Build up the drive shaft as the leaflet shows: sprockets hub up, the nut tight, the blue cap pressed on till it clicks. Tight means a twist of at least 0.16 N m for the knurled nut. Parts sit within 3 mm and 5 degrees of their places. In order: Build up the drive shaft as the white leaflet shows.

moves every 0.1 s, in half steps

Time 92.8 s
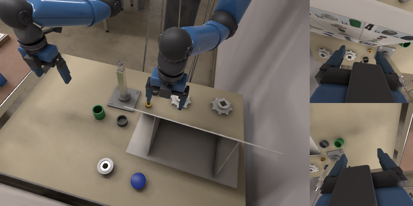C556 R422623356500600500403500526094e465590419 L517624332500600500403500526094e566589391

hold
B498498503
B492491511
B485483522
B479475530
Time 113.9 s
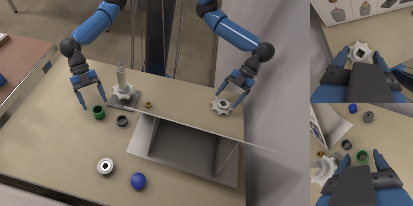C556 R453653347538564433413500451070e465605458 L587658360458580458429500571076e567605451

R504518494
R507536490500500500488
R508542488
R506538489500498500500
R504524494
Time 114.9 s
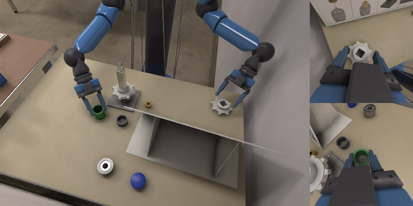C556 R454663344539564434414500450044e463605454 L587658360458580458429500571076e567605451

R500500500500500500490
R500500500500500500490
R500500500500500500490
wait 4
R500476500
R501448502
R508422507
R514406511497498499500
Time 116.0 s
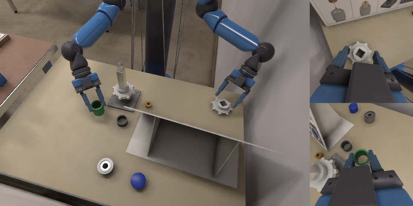C556 R455652345538564434413500450044e464605457 L587658360458580458429500571076e567605451

R521398517497496499500
R527398521499496498500
R530400522499494498500
R532400523499494498500
R534400526499494498500
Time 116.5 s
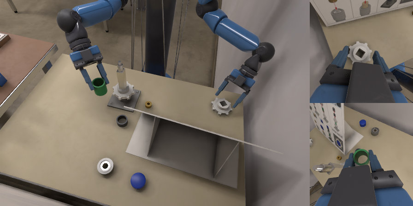C556 R462624351541564435415500447044e466605462 L587658360458580458429500571076e567605451

R536402527497494499500
R539404533497492499500
R543414538500492500500
R546446543502492499500
R546478545502492499500
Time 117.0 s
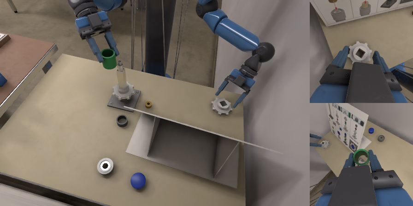C556 R472602360544563436418499443044e466605464 L587658360458580458429500571076e567605451

R537500538502494499500
R523510527503496501500
R512508512
R503502503500498500500
hold
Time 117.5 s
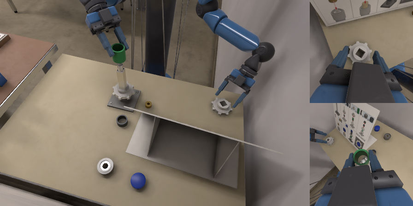C556 R479602367547564439421500439044e466604471 L587658360458580458429500571076e567605451

hold
R502522499 L497512497
R501544497 L496524495500500500485
R500554500 L495526494
R498552501 L493524494500500500460
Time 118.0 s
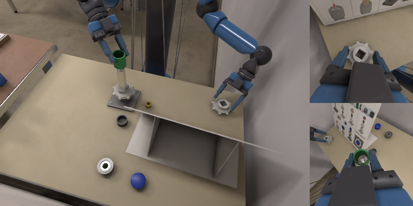C556 R479610367547564439421500439044e467603475 L586662359457580458429500571076e568605450

R498542501 L496514495500500500460
R500530500 L499504498500500500460
R500530500 L500500500500500500460
R500540500 L500500500500500500490
R500560500 L500500500500500500490
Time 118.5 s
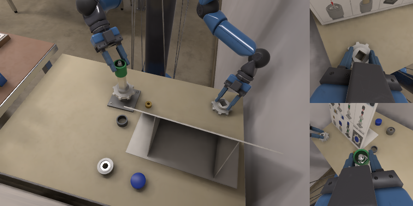C556 R479621367547564439421500439044e468602478 L585664358457580458429500571049e568605450

R500576500 L500500500500500500490
R500576500
R500566500
R500548500
R500530500
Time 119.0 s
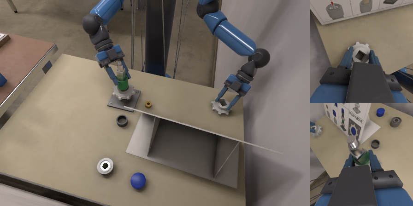C556 R479640367547564439421500439044e468601480 L585664358457580458429500571049e568605450

R500514500
hold
hold
R500506500500500500522
hold
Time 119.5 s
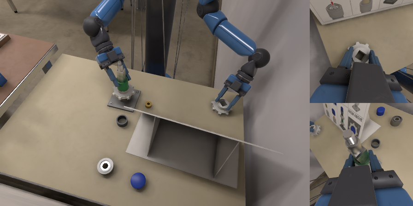C556 R479641367547564439421500439044e469601480 L586664358457580458429500571049e568605450

hold
hold
hold
hold
hold
hold
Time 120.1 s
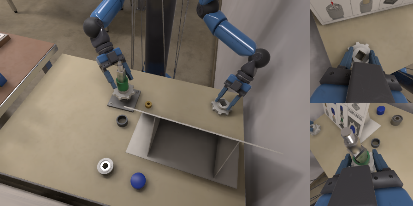C556 R479642367547564439421500439066e468601480 L586664358457580458429500571049e568605450

R495490509 L498488501
R484476523 L496466502
R479472527507498506500 L483442501500502500500
R485482520516494512500 L462426504498506501500
R487496510519486518500 L441424505498510501500
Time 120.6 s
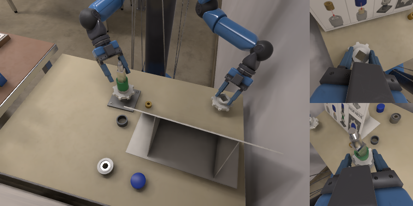C556 R476637371546568442421500438066e470600481 L583655358457580458430500572049e567605452

R484508507519478518500 L425430503499512503500
R469508503515472513503 L415438505499514503500
R447500500507466506500 L413440506499514503500
R437498478499464498504 L411442507499516503500
R441504443496466495500 L407444509499516503500
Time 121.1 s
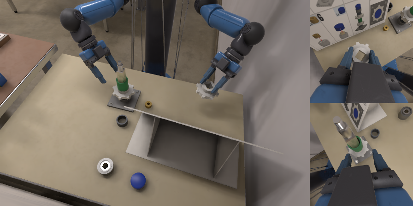C556 R465638371551578464442500418070e467605464 L559635360451579464440500580049e567605457

R460514417496472491500 L407446507499516503500
R487520403495476489500 L406448505499516503500
R512522400493480490500 L408448504499514503500
R528522402493482490500 L407448507499514503500
R532522411496486491503 L407448509499516503500
